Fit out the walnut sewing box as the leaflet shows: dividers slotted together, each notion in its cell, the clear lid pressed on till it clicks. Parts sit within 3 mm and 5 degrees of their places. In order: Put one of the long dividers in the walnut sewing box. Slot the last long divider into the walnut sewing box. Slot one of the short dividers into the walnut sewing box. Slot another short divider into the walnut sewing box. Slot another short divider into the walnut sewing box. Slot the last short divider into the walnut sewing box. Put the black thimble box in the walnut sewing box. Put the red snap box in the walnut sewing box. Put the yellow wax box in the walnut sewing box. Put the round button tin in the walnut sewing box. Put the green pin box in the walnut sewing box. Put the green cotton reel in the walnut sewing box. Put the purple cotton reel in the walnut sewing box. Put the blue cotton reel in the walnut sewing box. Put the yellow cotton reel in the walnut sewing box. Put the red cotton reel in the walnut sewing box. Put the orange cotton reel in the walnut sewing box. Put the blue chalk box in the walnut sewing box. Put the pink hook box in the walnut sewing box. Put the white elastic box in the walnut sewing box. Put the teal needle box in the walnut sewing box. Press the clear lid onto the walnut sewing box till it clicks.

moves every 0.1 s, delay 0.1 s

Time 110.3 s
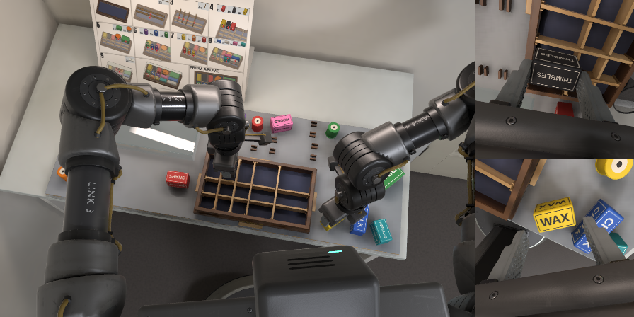C570 R553759310500600500584500554066e600664337 L489760343501600499483500401053e438658331

hold
hold
L499500499500501500500
L499501499
L499503500
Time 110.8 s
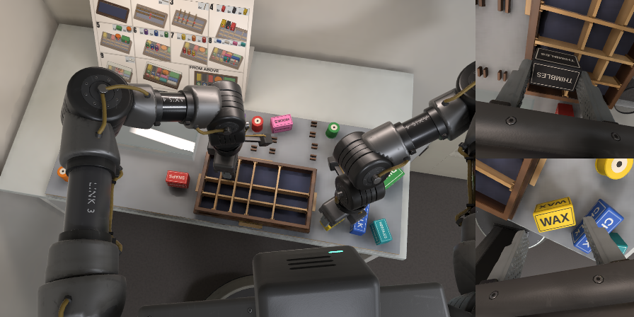C570 R553759310500600500584500554066e600664337 L489760343501600500482500402053e438659331

L499504500
L499505500
L500506500
L500507500
L500508499
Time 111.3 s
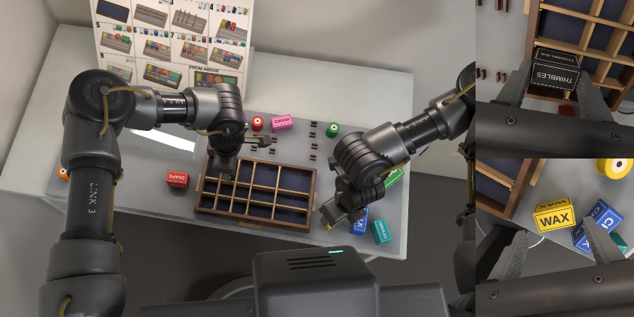C570 R553759310500600500584500554066e600664337 L488763343501600499482500402053e438660331

L500509500
L500508500
L500507500
L500506499
L500504500
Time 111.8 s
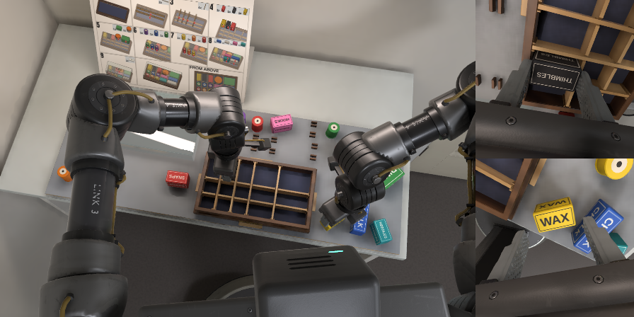C570 R553759310500600500584500554066e600664337 L488767343501600500482500402053e438663330

L500502500
hold
hold
hold
L500500500500501501514
L500500500500501501511
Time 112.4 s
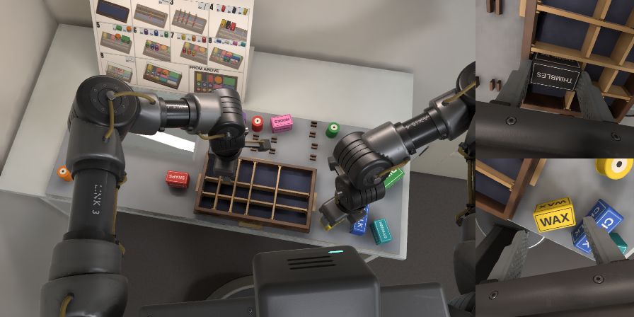C570 R553759310500600500584500554066e600664337 L488768343500600500482500402053e439664330

L500500500500500500500
hold
hold
hold
hold
hold
